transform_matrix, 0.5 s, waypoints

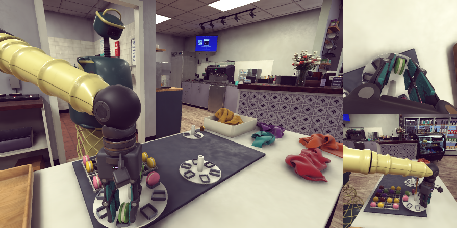R 905 -411 883, 0 0 -100, -72 -69 0, 33. Camera 1190 -568 1180, -66 71 -24, 73 68 2
matrix: 0.689 -0.725 0.000 0.905 -0.725 -0.689 0.003 -0.411 -0.002 -0.003 -1.000 0.883; gripper: 0.033

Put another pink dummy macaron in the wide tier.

matrix: 0.788 -0.615 0.002 0.852 -0.615 -0.788 0.002 -0.437 0.000 -0.003 -1.000 0.938
